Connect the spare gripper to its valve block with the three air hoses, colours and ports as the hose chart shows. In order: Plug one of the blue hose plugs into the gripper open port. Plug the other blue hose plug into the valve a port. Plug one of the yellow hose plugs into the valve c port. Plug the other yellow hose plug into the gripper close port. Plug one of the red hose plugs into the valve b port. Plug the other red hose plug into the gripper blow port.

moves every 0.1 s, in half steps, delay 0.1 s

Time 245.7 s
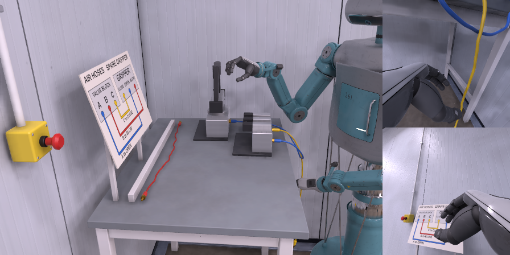C521 R538575585445534423433427516027t515526625i521567626m504567625e616635645 L616709594513568572598500482056t515489624i521418625m504418625e676644507

hold
hold
hold
hold
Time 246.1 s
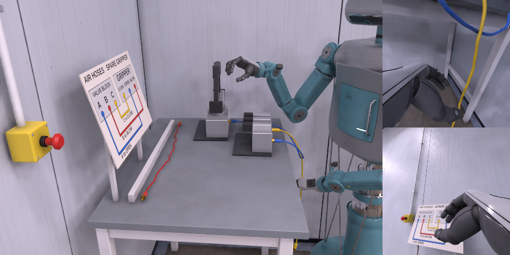C521 R538575585445534423433427516027t515526625i521567626m504567625e616635645 L616709594513568572598500482056t515489624i521418625m504418625e676644507

L499508506t500494500i500505500m500505500
L500518514
L502532529i500505500m500505500
L502542534t500497500i500501500m500501500
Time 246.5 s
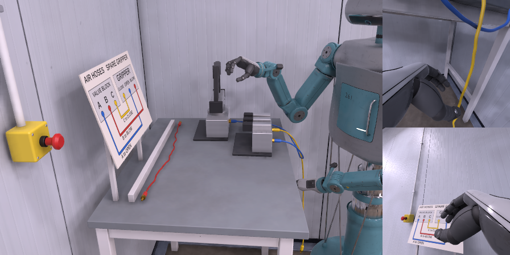C521 R538575585445534423433427516027t515526625i521567626m504567625e616635645 L617711596513568572598500482047t515484624i521422625m504422625e675644509

L501530524t500493499i500504500m500502500
L499512508t500499500i500501500m500501500
L501504504t500495500i500504500m500503500
L502518514t500498500i500503500m500504500
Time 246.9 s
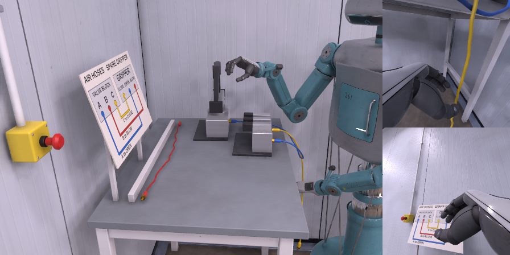C521 R538575585445534423433427516027t515526625i521567626m504567625e616635645 L617716600513568572598500482041t515480624i521425625m504424625e670643515

L504534529t500501500i500501500m500502500
L502534533t500496499i500503500m500502500
L503528527t500499500i500501500m500502500e465486552
L502518516t500497500m500501500e477488539
